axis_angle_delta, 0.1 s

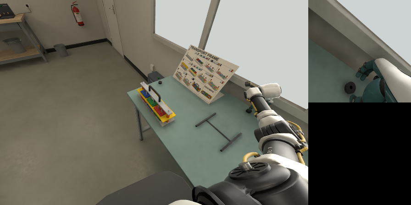R 303 -835 880, 0 0 -100, 18 -98 0, 42, tips 15 18 124, 24 75 125, 7 75 125, -10 40 66, -21 39 59. Base. Head -22 45. Camera 81 -38 1454, 63 -26 -73, -37 -93 1

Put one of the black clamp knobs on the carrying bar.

position: 0.0 0.0 -1.2; gripper: 4.2; thumb: 0.0 -0.1 0.0; index: 0.0 0.0 0.0; middle: 0.0 0.0 0.0; ring: 0.0 0.0 0.0; little: 0.0 0.0 0.0
base: 0.0 0.0 0.0
